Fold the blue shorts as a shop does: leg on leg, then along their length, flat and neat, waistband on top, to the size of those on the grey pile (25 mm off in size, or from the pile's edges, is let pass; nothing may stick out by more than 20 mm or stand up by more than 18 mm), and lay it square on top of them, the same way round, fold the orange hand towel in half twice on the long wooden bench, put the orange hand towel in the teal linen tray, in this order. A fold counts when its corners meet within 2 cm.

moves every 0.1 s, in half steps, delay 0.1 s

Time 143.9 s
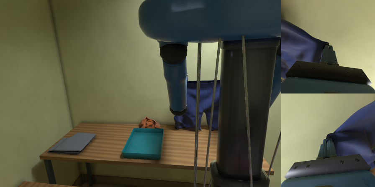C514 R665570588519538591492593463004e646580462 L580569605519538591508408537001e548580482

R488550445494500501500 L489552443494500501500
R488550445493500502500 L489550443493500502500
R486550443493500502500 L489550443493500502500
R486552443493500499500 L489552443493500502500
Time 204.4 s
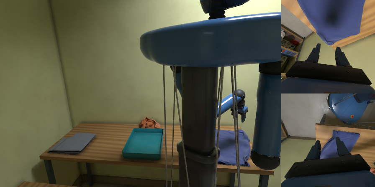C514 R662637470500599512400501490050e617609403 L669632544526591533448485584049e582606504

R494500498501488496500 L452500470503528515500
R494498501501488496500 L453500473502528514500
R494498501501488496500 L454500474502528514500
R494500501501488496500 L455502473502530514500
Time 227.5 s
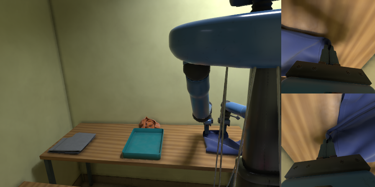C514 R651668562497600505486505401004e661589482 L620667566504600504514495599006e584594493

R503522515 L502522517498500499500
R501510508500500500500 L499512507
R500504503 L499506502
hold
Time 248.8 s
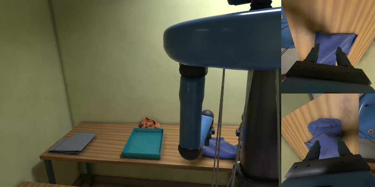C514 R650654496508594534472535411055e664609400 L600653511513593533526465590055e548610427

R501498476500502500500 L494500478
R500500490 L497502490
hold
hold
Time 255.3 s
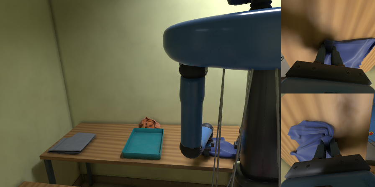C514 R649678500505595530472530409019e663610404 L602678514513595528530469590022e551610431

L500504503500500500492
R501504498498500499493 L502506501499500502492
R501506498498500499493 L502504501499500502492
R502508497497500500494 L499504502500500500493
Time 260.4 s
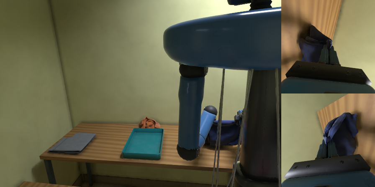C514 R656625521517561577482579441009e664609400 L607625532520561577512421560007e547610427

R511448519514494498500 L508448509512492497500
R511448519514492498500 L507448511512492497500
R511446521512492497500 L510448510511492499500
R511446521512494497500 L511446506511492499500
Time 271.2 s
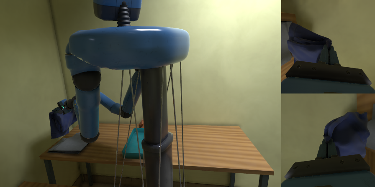C514 R351594597411538526535593486008e467600542 L337594549412537528463407508007e424601466

R459512524500496500500 L464512523500496500500
R460514522 L463516522500498497500
R461516523501498498500 L464518520501498498500
R463520522500498497500 L465520518501498498500
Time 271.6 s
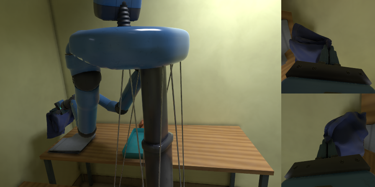C514 R341598602410538523536592487008e459595547 L329598555411538526462408507007e419596472

R463522522500498497500 L466522521501498498500
R461524520 L466522521498498499500
R461526520500496500500 L467524520498496499500
R462526519 L467526520
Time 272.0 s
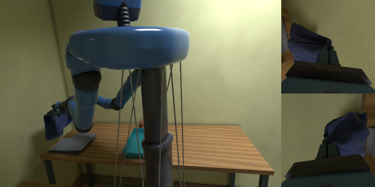C514 R333602607411540522538592487008e452588552 L321602559411539524461408506007e414591478

R466522517501498498500 L469524517501498498500
R472520513501498498500 L473520512
R481512508 L481512508
R491506505 L492506504
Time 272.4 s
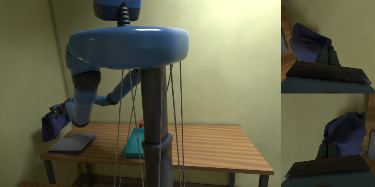C514 R324609611411540519539591488008e444579557 L313609563411540522460409506007e409585483

L500502500
R503498500500500500500 L501498498500498500500
hold
R500498500
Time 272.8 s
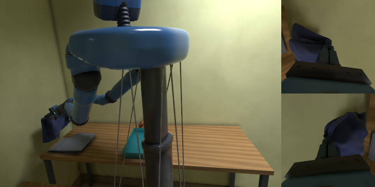C514 R323610612411540519539591488008e443576558 L312610564411540522460409506007e408584484

hold
hold
hold
hold
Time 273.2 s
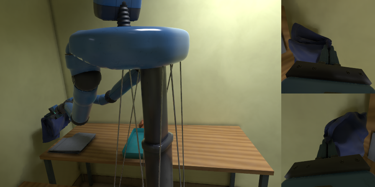C514 R323610612411541519539591488008e442576558 L312610564411541522460409506007e408584484

R501496498
R501496498
hold
hold
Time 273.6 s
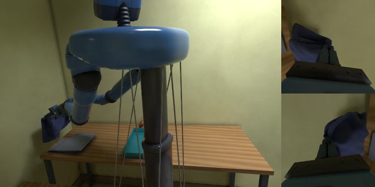C514 R323610612411541519539591488008e442576558 L312610564411541522460409506007e408584484

hold
L501496498
hold
R501496498
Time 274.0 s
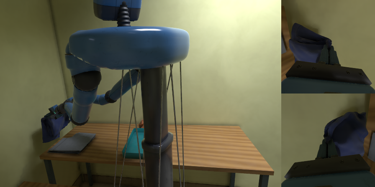C514 R323610612411541519539591488008e442576558 L312610564411541522460409506007e408584484

hold
hold
hold
hold
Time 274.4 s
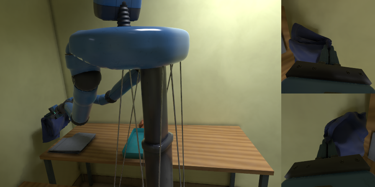C514 R323609612411541519539591488008e443576558 L312610564411541522460409506007e408584484

hold
L501498498
hold
hold
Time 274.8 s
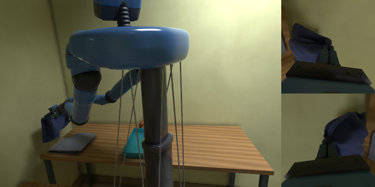C514 R323609612411541519539591488008e443576558 L312610564411541522460409506007e408584484

R501502498 L501502498
R501508498500498500500 L502508497
R504516498 L507516495
R506522499500498500500 L511524493500498500500
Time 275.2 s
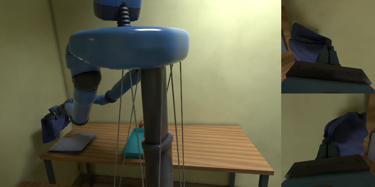C514 R323611612411541518539591488008e442576558 L312611563411541522460409506007e408584484

R508530496500498500500 L513530493
R509532495500498500500 L515534494500498500500
R512536494500498500500 L517536495
R514536495500498500500 L517536495500498500500
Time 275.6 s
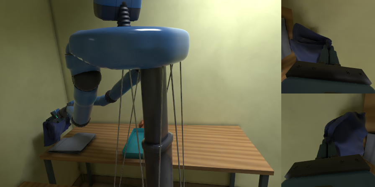C514 R324617611410541517539591488008e443576559 L314617562411541521459409506007e409586483

R517536495 L519534495501498498500
R518534496501500498500 L519534495
R521534496500500497500 L519534495500500497500
R524532496500500497500 L519534495
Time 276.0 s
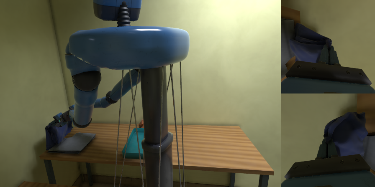C514 R327625610411542516540591488008e444577558 L318625561411541520459409505007e411587482

R524532496500500497500 L521534496500500497500
R521532496500500497500 L522532497500500497500
R522532494501500496500 L524532496500500497500
R525530494499498494500 L523532493499500494500
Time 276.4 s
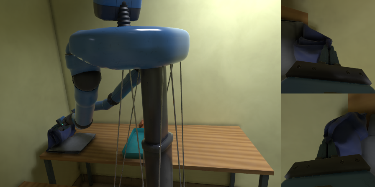C514 R333634609412544516542590488008e447581558 L323634561412544520457410506007e413588482

R528530494499498494500 L527528491499500494500
R529528495499500494500 L532526492499500494500
R533528493498500493500 L533524493498500493500
R533524493498500493500 L533522493499500492500
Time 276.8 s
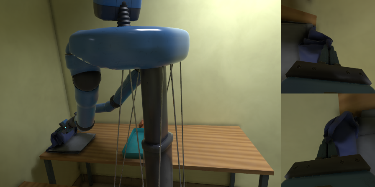C514 R339641608414548515547588487008e451585556 L330641559414548519453412506007e416591480

R533524493498500493500 L533524493499500492500
R532522492501500493500 L533524493498500493500
R535522492501500493500 L535524492498500493500
R535524492498500493500 L533522493499500492500
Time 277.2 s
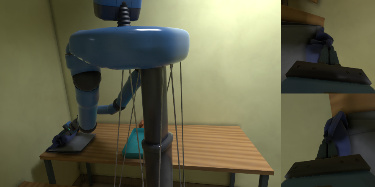C514 R346646607416553515551585487008e456590553 L337646558417553519448415508007e419593478

R535524492499500492500 L533524493499500492500
R533522493499500492500 L535524492499500492500
R533522493497500490500 L535522494499500492500
R533522493497498490500 L535522494499500492500
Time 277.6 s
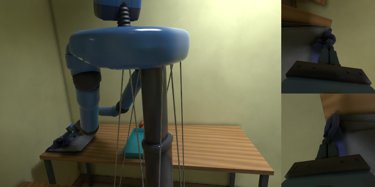C514 R354651605420558514556581485008e462595550 L345651556421558519443419509007e422596475

R533522493499498492500 L533522493497500490500
R533524493499500492500 L533522493497500490500
R533524493498500493500 L533524493499500492500
R533524493498500493500 L533524490499500492500
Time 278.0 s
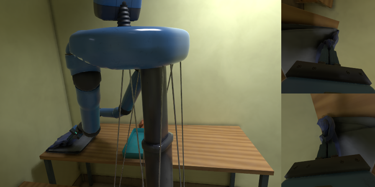C514 R360656604423563513561578485008e466598548 L351656555424563518438422510007e425598473

R535522492499500492500 L533524490499500492500
R535520492499500492500 L533522493498500493500
R533522493499500492500 L533522493498500493500
R533524493498500493500 L533522493499500492500
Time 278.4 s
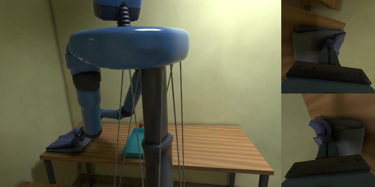C514 R369662602428568512566573484008e470601546 L359662553428568517433426511007e427599471

R529522495498500493500 L531520493499500492500
R527518495499498494500 L529516495499500494500
R520512498501500496500 L521510496498500496500
R512506497500500497500 L511506496
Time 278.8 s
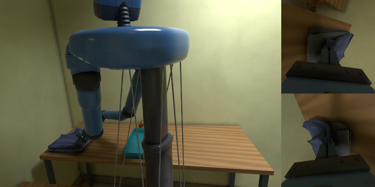C514 R375666601431571511569570483008e474602545 L366666552432571516430430512007e430600470

L505502497
R503502500
L500500500
hold
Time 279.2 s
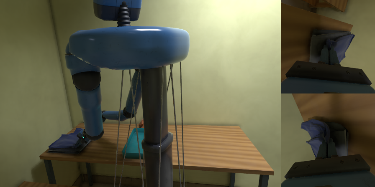C514 R376667601431572511570570483008e474603544 L367667552432572516429430512007e430601470

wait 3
R500500500 L500500500
hold
hold
R502500501
hold
R503500500 L503502500
R504502498500500497500 L504504498501500498500
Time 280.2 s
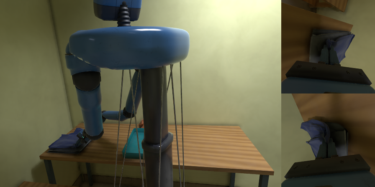C514 R376667601431572511570570483008e474603544 L366667552432572516429430512007e430600470

R508504496 L505506497501500496500
R512508491499502494500 L509510495499500494500
R513510490 L511508493498500496500
R511508493501500496500 L509506495
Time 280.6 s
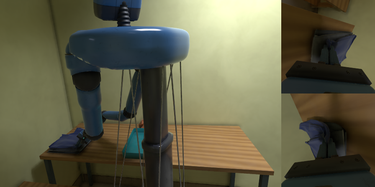C514 R377668600433573511571568483008e475603543 L367668551434573516428432512007e430601469

L505504497500500497500
R502504497
hold
hold
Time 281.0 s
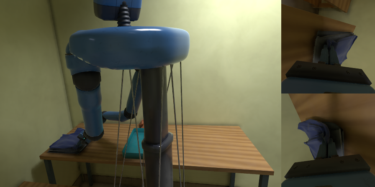C514 R378669599434574512572567483009e476603543 L368669551434574516427433512007e430601469

hold
hold
R500500500500500500500 L500500500500500500500
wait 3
R501502498500500497527 L501502498500500497529
R504504498498498496500
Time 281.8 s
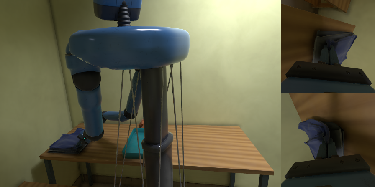C514 R378669599433573512571568483009e476604542 L368669551434573517428432512007e430601469

L502502497
R504504498 L505502497498500499500
R504500498498500499500 L505502497497500498500
hold
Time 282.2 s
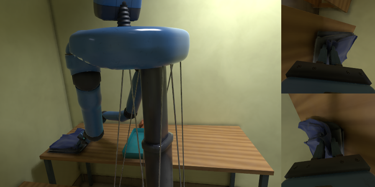C514 R378668599434574511572567484031e476603543 L368668550434574516427432512020e431601468

R504504498497500498500 L507508498
R503504500
hold
R503504500
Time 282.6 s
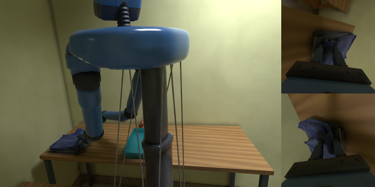C514 R379668599434575510573566483035e476604543 L369668550434574516427433513034e431601468

hold
hold
R504500501 L510506497
R509496502 L514502495
R517490501500500500500 L521494493
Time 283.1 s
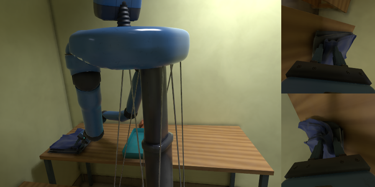C514 R379668599434575510573566483035e476604542 L369668550434574516427433513034e431601468

R524484501 L526490493501498496500
R532484495 L533486493
R536484493 L536484493
R537482491501500498500 L538482494498500499500
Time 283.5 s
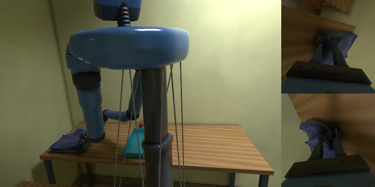C514 R384666599434575510573566483036e481606540 L375666549436575516426434512036e433603465

R532476492500500497500 L534476496498500496500
R524468496499500494500 L527470495499500494500
R517462498498500493500 L520464498499502494500
R514462498498500493500 L512460497498500493500
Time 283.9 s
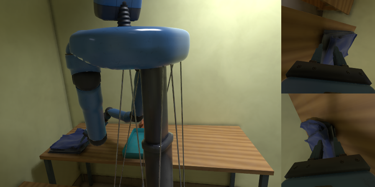C514 R391660597436576510574565483036e486608536 L382661548438577515424436512036e436605461

R510460500498500493500 L508458496498500493500
R503458500499498492500 L501456498498500493500
R497458500499498492500 L497456500499500492500
R492460501498500493500 L493458502499500492500
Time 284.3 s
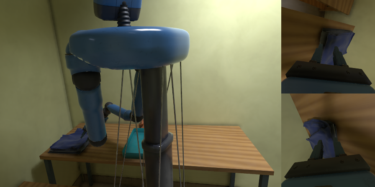C514 R394651597441580509578560482036e486608536 L384651547442580514421440514036e436605461

R488460503498500493500 L490462503498500493500
R485460503499500492500 L485462503498500493500
R480464502499500492500 L481462505498500493500
R478466503498498493500 L478466506498500493500
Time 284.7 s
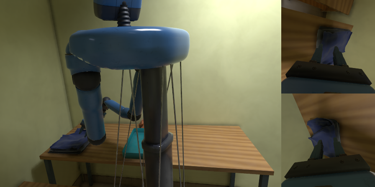C514 R391643597445583508581555482036e482606539 L382642548447584514418445514036e434604463

R476468504498500493500 L473468505498500493500
R476472504499500494500 L473472505499500494500
R478476503499500494500 L478478506501500496500
R483482502 L486484502500500497500
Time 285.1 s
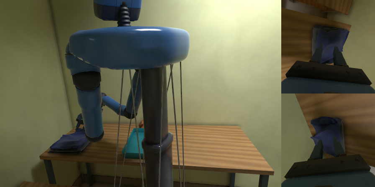C514 R386636598450586507584551481036e475603543 L376635549451586513415450515036e430602467

R490488503 L492488501498500499500
hold
R500498500
hold
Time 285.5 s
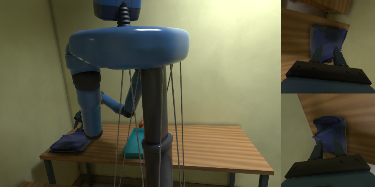C514 R383633599451587507585550481036e472601545 L374633549453587512414451516036e429600469

hold
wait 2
L502500501
R502500501
hold
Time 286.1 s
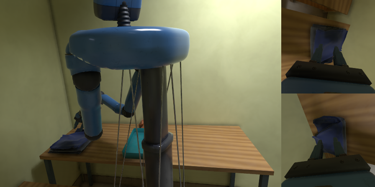C514 R383633599451587507585550481036e472602545 L374633549453587512414451516036e429601469

hold
hold
L496504499502500497540
L491508498507500495540
L482516496512502491540
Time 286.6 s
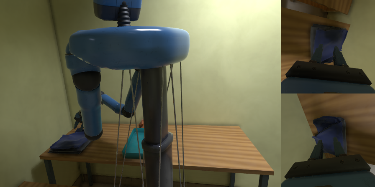C514 R384633599451587507585550481036e472602545 L374633550453588513414452515036e428601469

L475524496514504488540
L467528497520506485540
L464532497522506482500
L462532496524504483500
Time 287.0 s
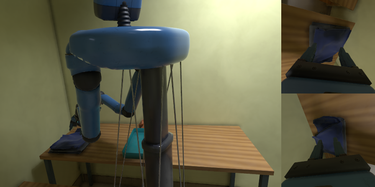C514 R384633599451587507585550481036e472602545 L370638549460589522411457513073e426602465

L463532499524504483500
L464534497522506482500
L464534497524506483500
L462534496524506483500
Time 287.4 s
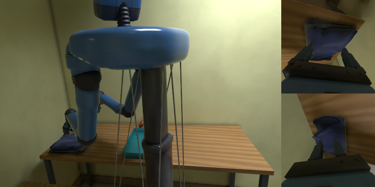C514 R384633599451587507585550481036e472602545 L360646549475588540405469510092e421603460

L462532496524506483500
L461530495524504483500
L461530495522504482500
L465526496520504485500
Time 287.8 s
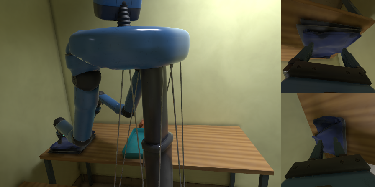C514 R384633599451587507585550481036e472602545 L353653548487583554403479509092e415601458

L470520499517504488500
L478514498512504491500
L487506497508502493500
hold
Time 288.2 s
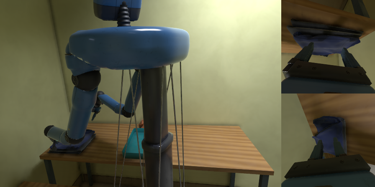C514 R384633599451587507585550481036e472602545 L346658547498575566401488510092e407598459

hold
L501500498
hold
L500500500
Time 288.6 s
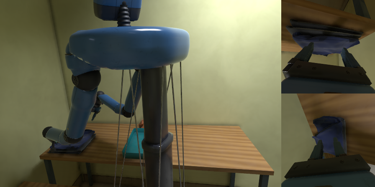C514 R384633599451587507585550481036e472602545 L344659547500574568401490510092e406597459

hold
R500498500e498508503 Le504512498
Re495516503 Le505524497
R501498498e493522505 Le507530495
Re495524506 L499496502e505532497
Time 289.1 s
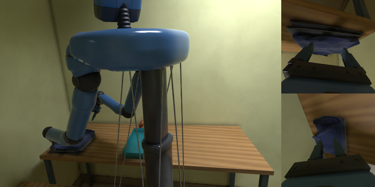C514 R384633599451587507585550481036e472603545 L345659547500574568401490510092e406600459

Re491528508 Le505536497
Re490530510 Le505540497
R500498500e489532511 Le504542495
Re487532510 Le502542497
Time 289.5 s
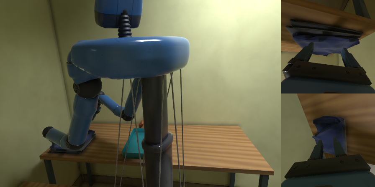C514 R384633599451587507585550481036e470610547 L344659547500574568401490510092e407608458

Re487530510 Le501542498
Re487528510 Le501538498
Re490526510 L500500500e500536500
Re490524510 Le500532500
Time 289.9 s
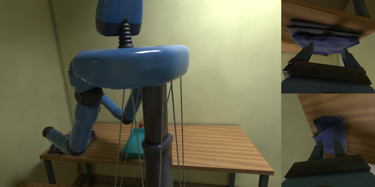C514 R384633599451587507585550481036e468617549 L344659547500574568401490510092e407617458

R500500500e491518508 L500500500e500526500
Re492514507 Le500520500
hold
hold
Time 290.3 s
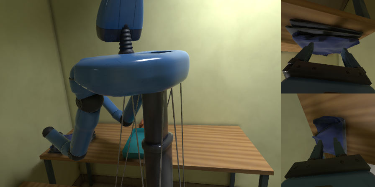C514 R384633599451587507585550481036e466621550 L344659547500574568401490510092e407623458

hold
hold
R494502501500500500464 L502502501
R486502505
